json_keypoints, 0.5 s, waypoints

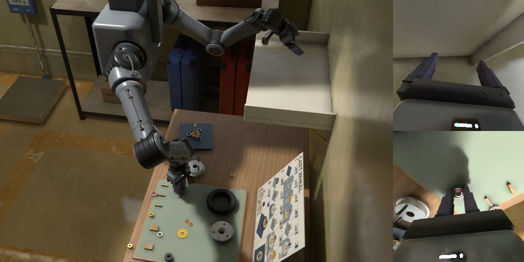R 230 -290 25, 0 0 -100, -52 -85 0, 26. L 662 244 462, 59 38 -71, -22 92 31, 94. Base. Camera 529 -1406 1459, -14 71 -69, 98 18 -2
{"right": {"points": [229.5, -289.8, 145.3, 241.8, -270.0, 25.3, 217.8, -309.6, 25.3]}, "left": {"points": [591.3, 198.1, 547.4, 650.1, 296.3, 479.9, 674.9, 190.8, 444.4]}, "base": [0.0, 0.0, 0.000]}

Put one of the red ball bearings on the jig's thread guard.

{"right": {"points": [227.2, -245.2, 204.8, 237.4, -229.4, 84.9, 218.1, -261.1, 84.8]}, "left": {"points": [591.3, 198.0, 547.4, 650.1, 296.2, 480.0, 674.9, 190.8, 444.4]}, "base": [0.0, 0.1, 0.000]}
